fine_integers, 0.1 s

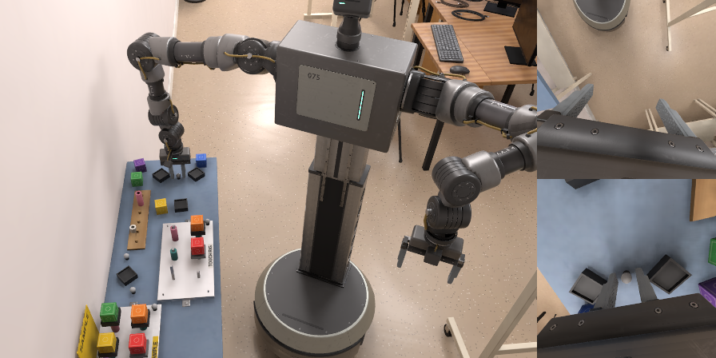R 102 -580 20, -1 0 -100, 48 -88 0, 32. L 465 351 371, 0 0 -100, 0 100 0, 110. Base. Camera 1271 253 1359, -67 -26 -70, -38 93 2
10155,-58018,2021,-30412,-7745,81,3200,46488,35072,37137,-2,-31411,-3,11000,0,0,0

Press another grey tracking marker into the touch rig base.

10163,-58025,1707,-30431,-7756,80,3200,46463,35135,37128,0,-31415,1,11000,-5,-5,2
